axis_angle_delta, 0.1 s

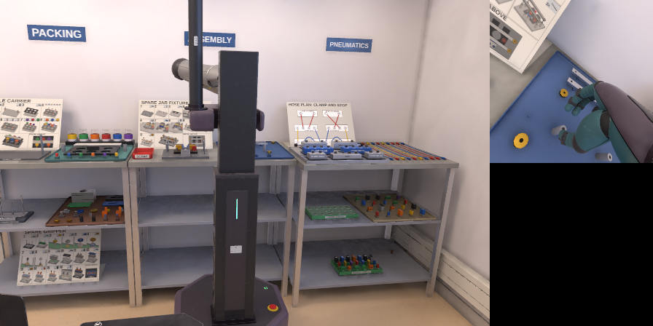R 527 -85 97, 0 0 -100, 100 0 0, 32, tips 15 23 125, 23 70 125, 6 71 125, -10 40 66, -21 40 59. Base. Camera -1489 186 472, 96 -15 -25, -15 -99 3

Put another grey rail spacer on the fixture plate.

position: 0.1 -1.9 -2.1; rotation: -0.39 -0.90 -0.20 0.1; gripper: 3.2; thumb: 0.0 0.0 0.0; index: 0.0 0.0 0.0; middle: 0.0 0.0 0.0; ring: 0.0 0.0 0.0; little: -0.1 0.0 -0.1
base: 0.0 0.0 0.0
